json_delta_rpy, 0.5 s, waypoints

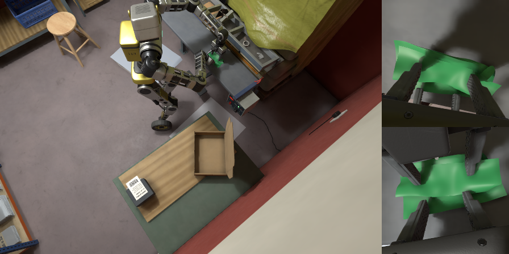R 440 93 782, 46 38 -80, 64 -77 0, 52. L 481 122 786, -14 -10 -99, 61 -79 0, 70. Base. Camera 234 -942 2233, 2 33 -95, 100 -5 0

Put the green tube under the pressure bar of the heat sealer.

{"right": {"position": {"x": -0.2, "y": 1.5, "z": -1.1}, "rotation": {"roll": 0.0, "pitch": -0.5, "yaw": -0.4}, "grip": 0.46}, "left": {"position": {"x": -0.4, "y": 0.1, "z": -2.0}, "rotation": {"roll": -0.5, "pitch": 0.0, "yaw": 0.0}}}
